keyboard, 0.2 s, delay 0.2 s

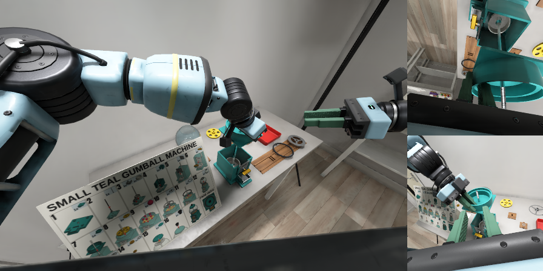R 289 214 306, -83 34 43, 46 0 89, 30. L 167 316 348, 48 82 31, -54 0 84, 12. Base. Camera 577, 0 67 74, 100 0 0

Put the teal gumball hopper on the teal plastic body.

L> f10 x12
